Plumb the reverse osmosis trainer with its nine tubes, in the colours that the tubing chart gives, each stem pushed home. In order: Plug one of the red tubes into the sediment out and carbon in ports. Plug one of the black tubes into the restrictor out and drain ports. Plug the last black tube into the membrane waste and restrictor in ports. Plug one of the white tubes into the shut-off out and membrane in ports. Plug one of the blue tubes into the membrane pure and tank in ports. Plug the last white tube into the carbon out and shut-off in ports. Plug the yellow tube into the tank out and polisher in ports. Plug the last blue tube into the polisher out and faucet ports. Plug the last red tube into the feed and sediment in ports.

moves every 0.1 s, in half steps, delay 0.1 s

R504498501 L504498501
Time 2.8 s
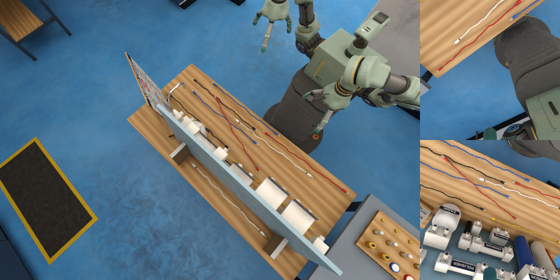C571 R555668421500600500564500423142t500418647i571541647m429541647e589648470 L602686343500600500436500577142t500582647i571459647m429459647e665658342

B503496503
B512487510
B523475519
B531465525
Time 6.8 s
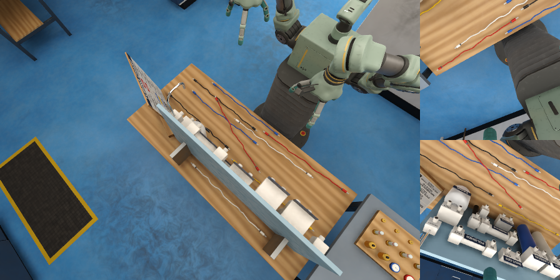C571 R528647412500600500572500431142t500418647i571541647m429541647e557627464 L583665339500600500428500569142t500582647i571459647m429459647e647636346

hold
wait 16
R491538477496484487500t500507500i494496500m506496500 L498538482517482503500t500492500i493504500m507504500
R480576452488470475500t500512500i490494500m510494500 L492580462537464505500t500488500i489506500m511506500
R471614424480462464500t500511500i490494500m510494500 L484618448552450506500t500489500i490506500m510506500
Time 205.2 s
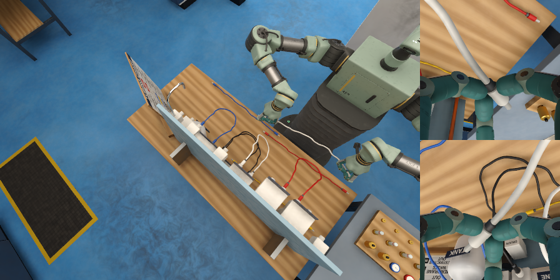C571 R562756366481598501486499401008t500484632i507507631m494508629e548683429 L649753296500598479598504522008t500516632i509494631m496491629e704676270

R482436427497448494500 L417440528501548504500e445490514
R486440420497448494500 L407446530500548503500
R487442412497450494500 L397452528500548503500
R490446404497450494500 L384458527500548503500
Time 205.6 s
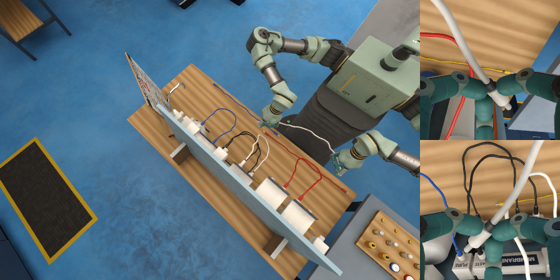C571 R559746353485599495514498401008t500484632i507507631m494508629e549682423 L634745300494598480600506496008t500516632i509494631m496491629e695673273

R491450397499448496500 L374464526503548503500
R494458391499448496500 L367474522503546503500
R496464387497448494500 L363484518503546503500t500489494i489508492m506510494
R496476387497448494500t500511495i490492492m507492494 L364498510501548504500t500487493i488509490m507511492
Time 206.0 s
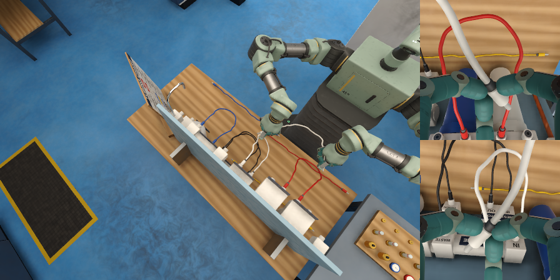C571 R558740337490599491541496409008t500484632i507506631m494508629e550682411 L614740304489598484595506471008t500516632i508494631m496491629e680675277

R494488388497450494500 L367510505501548504500t500486492i486509488m509512491
R491502391497450494500i490492491 L373524496501548504500t500485491i485510487m510512489e413584521
R487512393497450494500t500512493i488490489m509490492 L377534489501546504500i485510486
R477520391497452494500t500514492i486489487m511489490 L381544476501546504500m510513489
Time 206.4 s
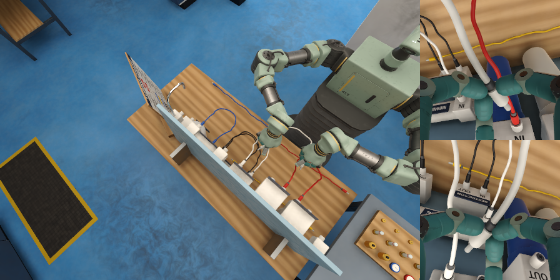C571 R556739319496599489564494423008t500484632i507507632m494509630e554687396 L592743305484598489584508447008t500515632i508494632m496491630e666686281

R470524393496454496500t500514491i485489486m511488489 L386546468500542506500
R466520409497466497500 L406540462500532506500
R469514431497478500500t500514491i485488486m511488488 L433526463
R478506459 L461512474500510503500
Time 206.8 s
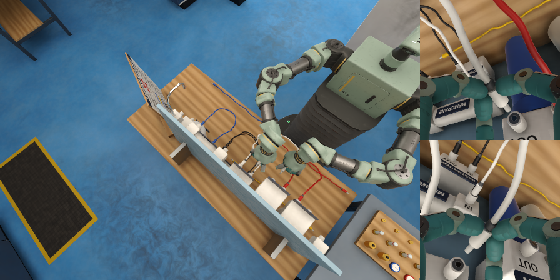C571 R550743303502599487578491439007t500485632i507507632m494509631e560694381 L576750300481598494572510432008t500515632i508494632m496491630e656697286

R490500482499496501500
Rt500511494i489491490m507490492 Lt500488494i489508491m506511493
R501496501i490491491m507491493 L501498499499500501500t500489494
hold
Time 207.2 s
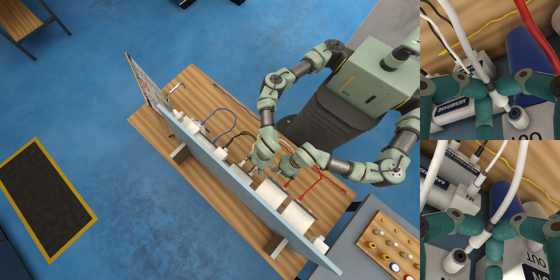C571 R549743301502599487580491440007t500485632i506507632m494509631e562695378 L573750298480598494571510430008t500515633i508494632m496491630e654699287

Lt500488493
L503498500
hold
hold
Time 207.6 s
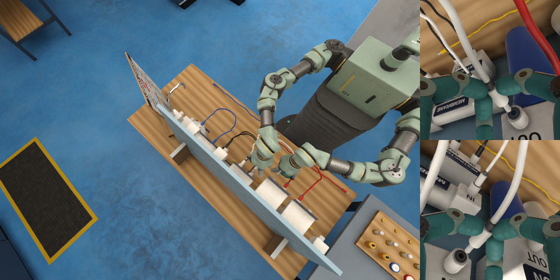C571 R548743301502599487580491440007t500485632i506507632m494509631e562695378 L573751297480598494571510431008t500515633i508494632m496491631e654699287

hold
hold
L503496500501500499500
L500494497508498494500
L497492494513496490500
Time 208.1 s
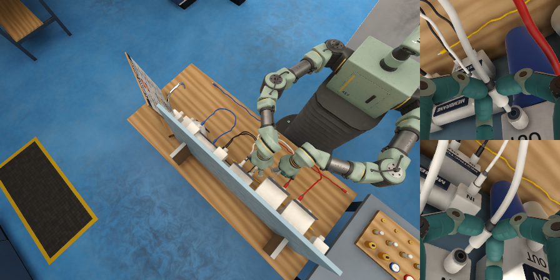C571 R548743301501599487580491440007t500485632i506507632m494509631e562695378 L573751297480598494571510431008t500515633i508494632m496491631e654699287

R499496496501502499500 L496494493513496490500
R493496490503506497500 L496496493507498493500
R491496489 L496496493
R494496492 L496496493
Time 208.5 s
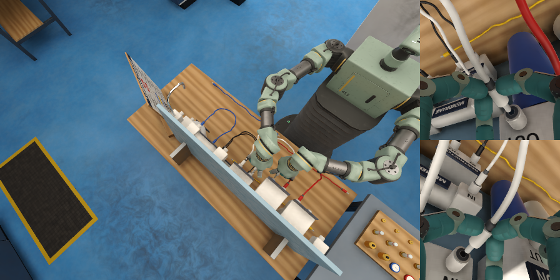C571 R547743300502599488578491438007t500485632i506507632m494509631e564694375 L572750296485599499573510432008t500515633i508494632m496491631e651699289

R496496493 L496496493
R494498494 L496496493
hold
L500498497
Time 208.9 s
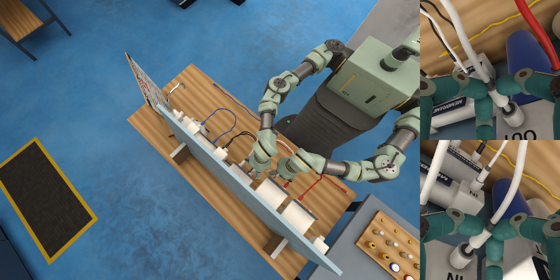C571 R546743298503599488578490438007t500485632i506507632m494509631e566695372 L571750295485599499573510432008t500515633i508494632m496491631e650699291

hold
R503496503
hold
hold
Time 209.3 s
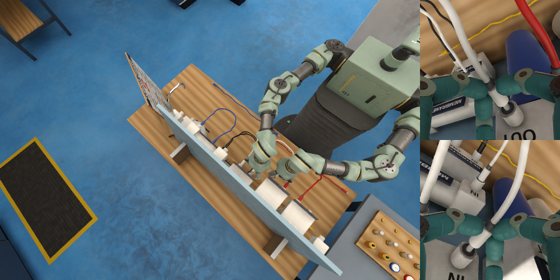C571 R546743298503599488578491438007t500485632i507507632m495509631e566695372 L571750295485599499573510432008t500515633i508494632m496491631e650699291

hold
hold
R504496504 L504496501
hold
hold
